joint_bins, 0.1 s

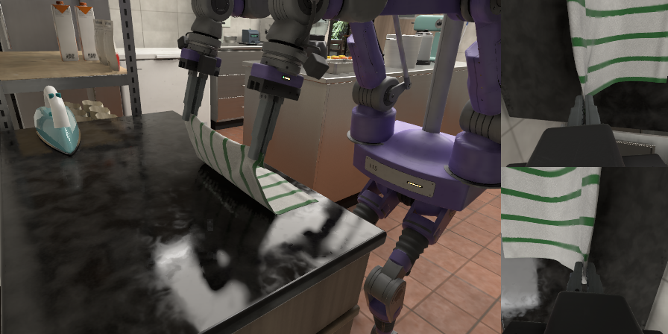R joints 2 27 85 1 65 -92, 613 -195 940, 25 0 -97, 97 0 25, 6. L joints -12 29 84 -5 66 -78, 612 60 940, 26 0 -97, -97 0 -26, 3. Torso joints 230. Camera 918 451 1140, -55 -73 -42, -81 58 4

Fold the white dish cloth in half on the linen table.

128 130 130 128 126 128 15 128 129 130 128 126 128 12 128
